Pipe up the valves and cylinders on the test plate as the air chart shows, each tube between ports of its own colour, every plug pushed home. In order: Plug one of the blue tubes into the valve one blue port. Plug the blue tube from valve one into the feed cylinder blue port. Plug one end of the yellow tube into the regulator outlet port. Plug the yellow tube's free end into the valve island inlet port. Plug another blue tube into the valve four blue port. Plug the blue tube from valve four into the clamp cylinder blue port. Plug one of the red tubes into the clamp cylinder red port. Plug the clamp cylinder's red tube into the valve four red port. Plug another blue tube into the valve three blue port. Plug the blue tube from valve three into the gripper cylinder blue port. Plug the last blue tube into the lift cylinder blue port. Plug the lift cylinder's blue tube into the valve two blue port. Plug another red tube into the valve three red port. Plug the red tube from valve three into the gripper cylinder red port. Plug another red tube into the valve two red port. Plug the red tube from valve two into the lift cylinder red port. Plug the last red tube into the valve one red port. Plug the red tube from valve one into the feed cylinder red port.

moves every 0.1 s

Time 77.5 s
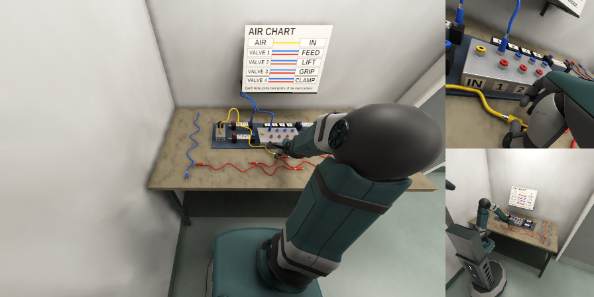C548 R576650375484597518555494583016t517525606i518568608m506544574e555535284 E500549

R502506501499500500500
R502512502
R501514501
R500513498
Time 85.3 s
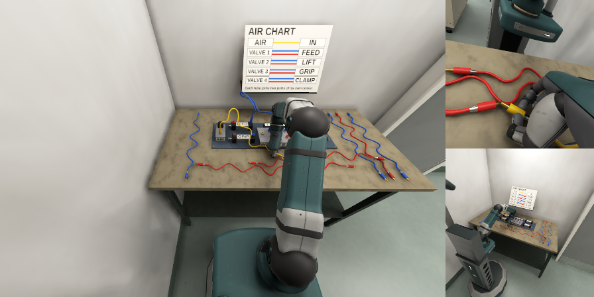C548 R575653374529595490444508418000t518536606i519557607m507544564e559564327 E500549

R499475500t501513493i503487492m500500497
R500478500t500509496i501490495m500501498
R500483500t501508496i502491495
R500490501m500501500
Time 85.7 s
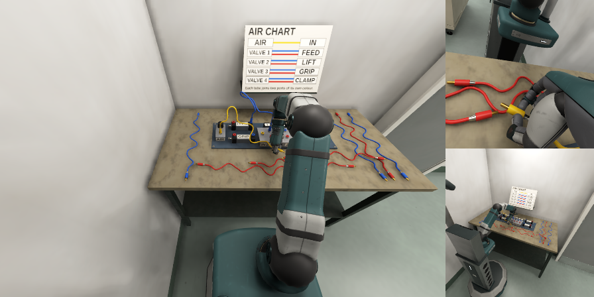C548 R575646374529595490444509418001t518535606i518557608m507545562e559560324 E500549

hold
hold
hold
hold
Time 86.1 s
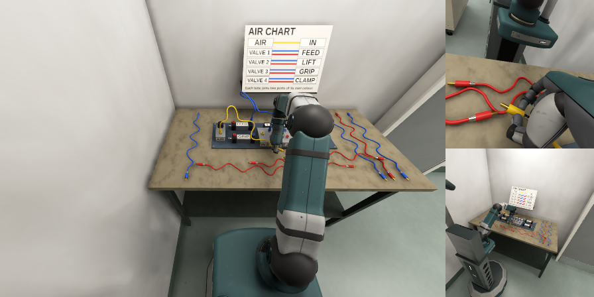C548 R575645375529595490444508418001t518535606i519557608m507545562e559560324 E500549

hold
hold
hold
R498491500506502497500
R496482500512506493500
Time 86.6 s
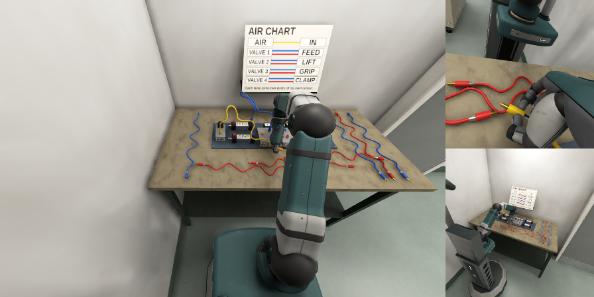C549 R575643375532595494443514419001t518535606i519557608m507545562e558559322 E500549

R492480502520510490500t500510495i502490494
R489487505526514488500t500509495
R488492508529516489500t501510495
R488494509530518491500t501512493i502488492
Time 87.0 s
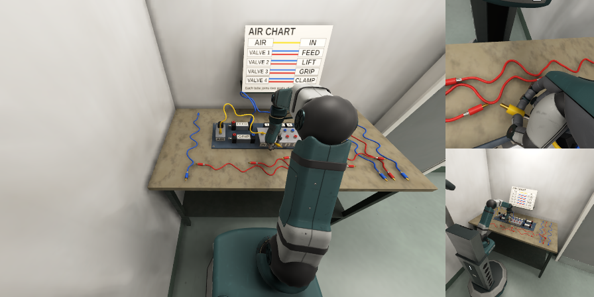C548 R571637378547586519433549444001t518535606i519557608m507545562e553546308 E500549

R488494511530519494500t501514492i502486491
R488494513531519497500t502517490i503484489
R487493515531519500500t502518489i504482488
R486493516531519502500t502520487i504481486
